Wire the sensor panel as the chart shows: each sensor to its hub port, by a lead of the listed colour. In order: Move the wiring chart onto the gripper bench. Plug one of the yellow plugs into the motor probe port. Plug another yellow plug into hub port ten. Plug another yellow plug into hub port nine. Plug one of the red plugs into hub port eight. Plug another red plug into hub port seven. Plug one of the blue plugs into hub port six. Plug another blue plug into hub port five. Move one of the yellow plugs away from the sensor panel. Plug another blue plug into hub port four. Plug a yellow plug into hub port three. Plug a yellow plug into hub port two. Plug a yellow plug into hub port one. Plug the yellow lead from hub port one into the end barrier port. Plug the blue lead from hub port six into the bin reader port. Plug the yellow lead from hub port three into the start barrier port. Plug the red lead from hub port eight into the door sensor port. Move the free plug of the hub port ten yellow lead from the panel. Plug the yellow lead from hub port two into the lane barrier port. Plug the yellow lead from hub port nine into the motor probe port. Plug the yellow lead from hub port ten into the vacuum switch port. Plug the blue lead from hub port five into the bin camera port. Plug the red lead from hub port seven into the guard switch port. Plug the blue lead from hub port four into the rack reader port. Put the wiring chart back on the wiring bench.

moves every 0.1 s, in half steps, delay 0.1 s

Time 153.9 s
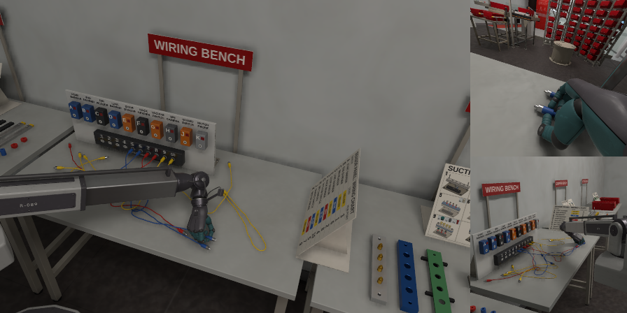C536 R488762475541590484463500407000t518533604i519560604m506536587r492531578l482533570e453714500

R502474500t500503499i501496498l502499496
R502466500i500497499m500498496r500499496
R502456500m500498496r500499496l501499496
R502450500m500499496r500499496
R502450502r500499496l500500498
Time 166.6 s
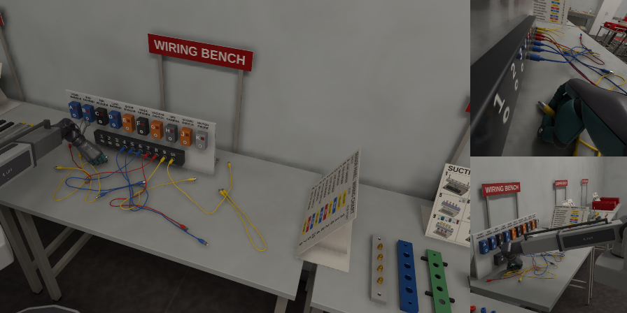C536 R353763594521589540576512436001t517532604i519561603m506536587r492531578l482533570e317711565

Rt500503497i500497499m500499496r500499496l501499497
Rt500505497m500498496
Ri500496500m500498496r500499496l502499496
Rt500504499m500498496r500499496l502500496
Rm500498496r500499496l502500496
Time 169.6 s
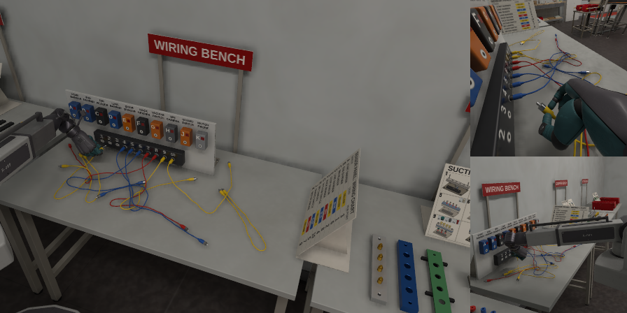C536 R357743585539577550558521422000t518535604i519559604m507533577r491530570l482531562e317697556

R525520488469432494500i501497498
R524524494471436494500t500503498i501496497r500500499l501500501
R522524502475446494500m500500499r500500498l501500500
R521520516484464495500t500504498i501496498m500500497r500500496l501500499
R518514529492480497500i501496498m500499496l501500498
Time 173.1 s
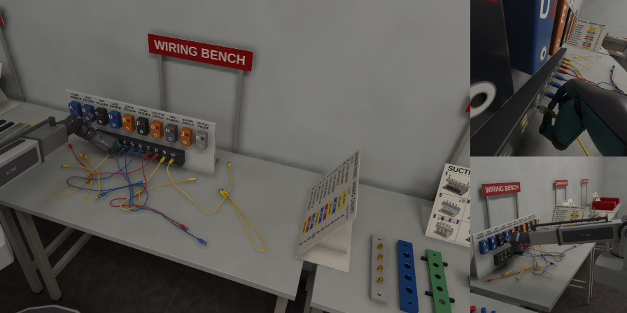C536 R368747596514589543596500471000t518536604i519558604m507533576r492529569l483531561e329701555

Rm500500502l501501502
R504500502t501505497i501494497m499500500r500500499l501501501
Rt501508495i502492495m500500497r500500497l501500499
R504500506t501509495i502491495m500499496r500499496l501500497
R505500510t501511494i502490494m500499496r500499496l501500497
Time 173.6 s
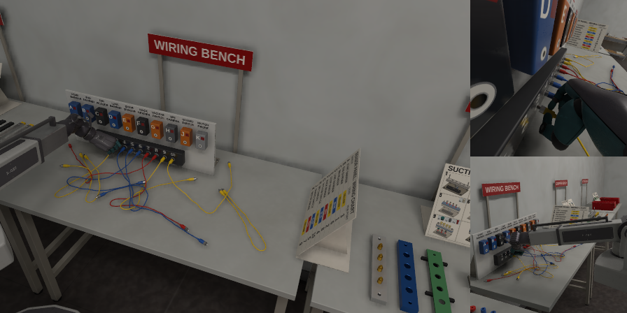C536 R368747597514589543596500471000t517536605i519558603m506533577r492529570l483531562e330701556

R505498512t502513492i502489493m500499496r500500496l501500497
R505498514t503514491i502487492
R507500515t504516489i503486490m500500497r499500497
R507502515t504518488i503484489l500500499
R507502513r499500498
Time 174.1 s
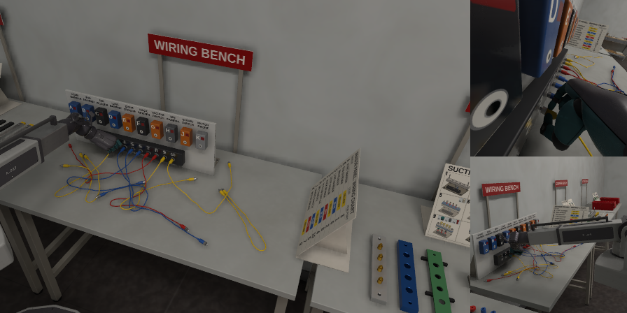C536 R369747598514589543595500470000t516536605i519558603m507532571r492529565l483531558e330700558

R505502510
hold
hold
hold
R502502504
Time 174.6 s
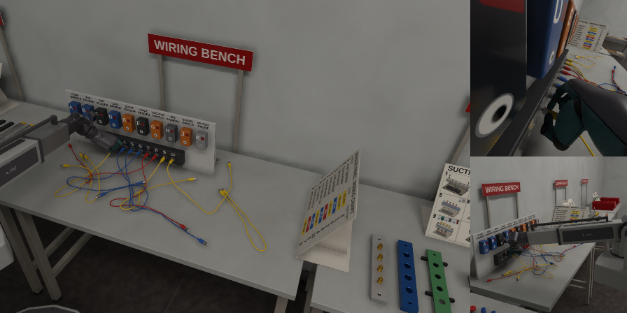C536 R369747599514589543595500470000t515536605i520558603m507532570r492529564l482531557e330701558

R500502500t504512493i501489494r500500499
Rt501504498i500496498
R502500500t499500500i499500500r500500501
Rt499499500i499501500r499500500
Rt499498500i499501500r499500500
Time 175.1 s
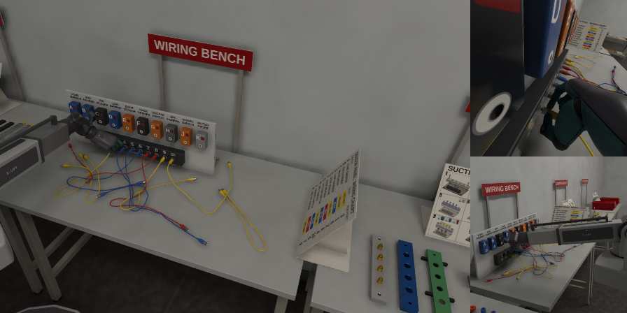C536 R369747599514589544596500470000t516536605i520558603m507532570r492529564l483531557e330700558

R502502500i500502500r500500499
Rt499496500i499503501
Rt500495501i499505501
Rt500497500i499505501
Rm500500502r500500501l500500502
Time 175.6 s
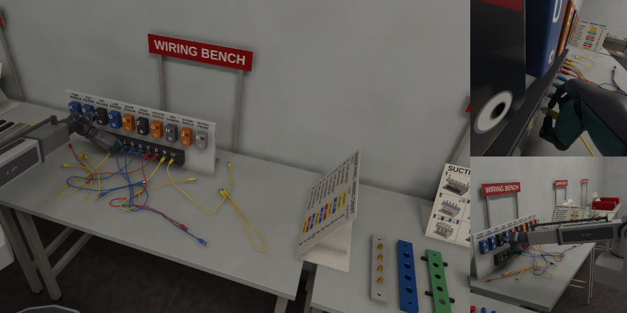C536 R369747599514589543596500471000t515532605i519561604m507532570r492529564l483531557e330700558

Rt502501499i500501500m500501508r500500505l500500506
Rm500502509r499501509l500499507
R502500498i499500500m500502509l500501507
R499502488m500503508l500501504
R496506478m500502507r500501503
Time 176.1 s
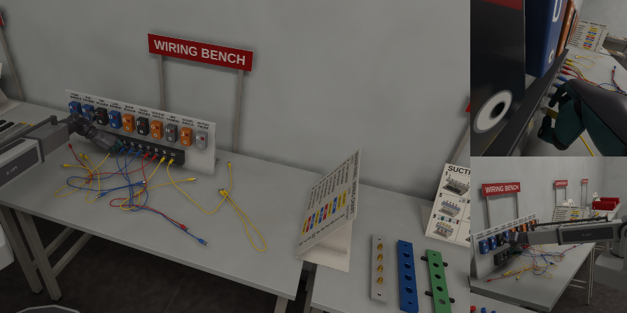C536 R369747599514589543596500471003t517531604i519564604m507534579r492529572l482530563e330700558

R494508470t501500500m500501503r500501503l500501502
R496508470m499501503r500501503l500501502
R498504480r500501503l500501505
hold
hold
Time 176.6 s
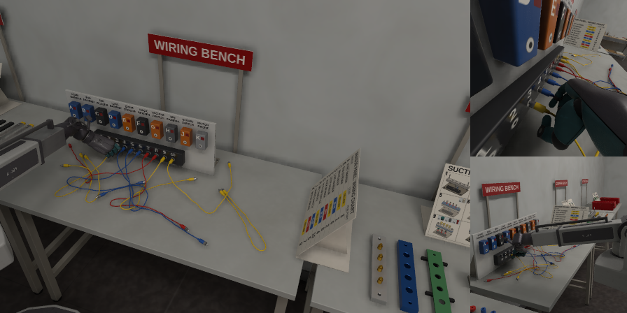C536 R367749592514589544596500471004t518531604i518565604m506536586r491531577l482532567e329702551

Rt500503500i500497500
Rt500505500i501496500
Ri501496500
Ri501495499
Ri500495499
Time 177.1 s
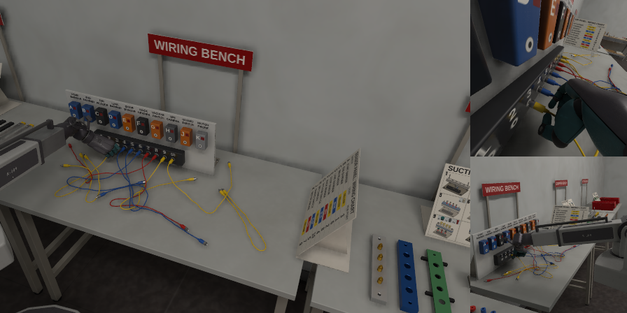C536 R367749592514589543596500471000t518535604i519561605m506536586r491531578l482532570e329702551

Rt500498500i500495499
Rt500496500i501495499
Rt500499499i500499499
Rt500504498i500498498m500499499r500500498l501500500
Rt500507497i500497497m501498496r500499496l501499496
